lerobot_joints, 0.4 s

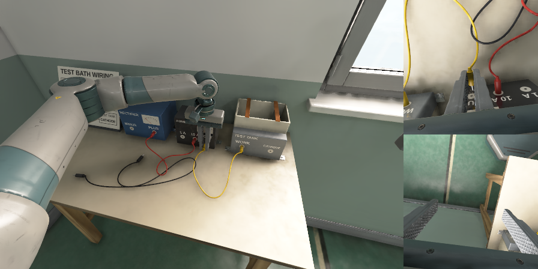R joints 107 62 -74 111 -69 116 -125, 489 -375 1113, 0 0 -100, 0 100 0, 128. L joints 88 29 -91 91 88 -88 62, 649 132 852, -1 0 -100, 1 100 0, 11. Torso joints 625. Base. Head 14 40. Camera 139 18 1359, 74 18 -65, 23 -97 0
{"right_j1.pos": 107.3, "right_j2.pos": 61.5, "right_j3.pos": -73.7, "right_j4.pos": 110.9, "right_j5.pos": -69.4, "right_j6.pos": 115.6, "right_j7.pos": -124.7, "right_grip.pos": 100, "left_j1.pos": 88.0, "left_j2.pos": 28.7, "left_j3.pos": -90.9, "left_j4.pos": 91.1, "left_j5.pos": 88.3, "left_j6.pos": -88.1, "left_j7.pos": 62.0, "left_grip.pos": 9, "t1.pos": 625.0, "forward.pos": 0.0, "left.pos": 0.0, "turn_left.pos": 0.0, "pan.pos": 13.6, "tilt.pos": 40.1}

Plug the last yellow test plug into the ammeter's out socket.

{"right_j1.pos": 107.3, "right_j2.pos": 61.6, "right_j3.pos": -73.7, "right_j4.pos": 110.9, "right_j5.pos": -69.4, "right_j6.pos": 115.6, "right_j7.pos": -124.7, "right_grip.pos": 100, "left_j1.pos": 88.0, "left_j2.pos": 28.2, "left_j3.pos": -91.0, "left_j4.pos": 90.3, "left_j5.pos": 88.0, "left_j6.pos": -88.1, "left_j7.pos": 61.7, "left_grip.pos": 0, "t1.pos": 625.0, "forward.pos": -0.1, "left.pos": 0.0, "turn_left.pos": 0.0, "pan.pos": 13.5, "tilt.pos": 40.1}
